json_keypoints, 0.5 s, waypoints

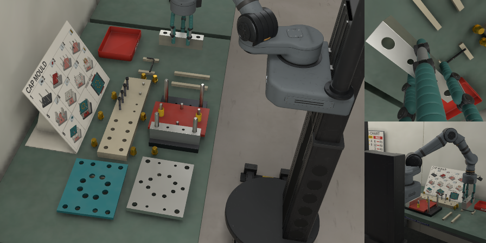R 496 -265 148, 1 0 -100, -1 100 0, 52. Base. Camera 280 1395 1304, 8 -71 -70, -99 -15 4
{"arm": {"points": [494.9, -264.9, 268.0, 496.5, -301.3, 148.1, 496.0, -229.5, 147.8]}, "base": [0.0, 0.0, 0.000]}

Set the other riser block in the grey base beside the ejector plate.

{"arm": {"points": [459.7, -80.6, 315.2, 460.0, -112.0, 195.1, 460.0, -48.8, 195.2]}}
